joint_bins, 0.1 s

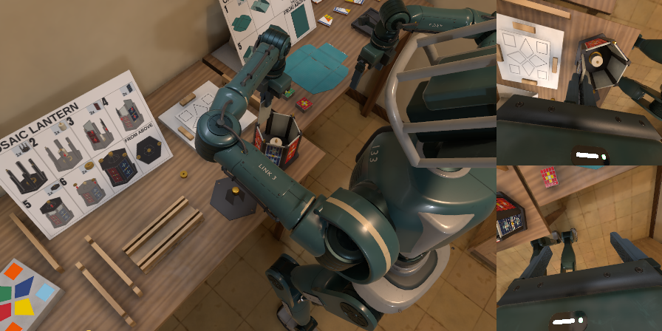R joints 101 74 -89 127 -80 98 -126, 343 -293 233, 0 0 -100, 0 -100 0, 110. L joints 98 11 -93 82 98 -89 -14, 475 -9 207, 0 0 -100, -100 -9 0, 5. Torso joints 381. Base. Camera 18 544 1039, 34 -38 -86, -67 -74 6

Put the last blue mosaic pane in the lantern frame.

128 128 128 128 128 128 128 255 127 129 128 129 127 129 129 1 128 128 128 128
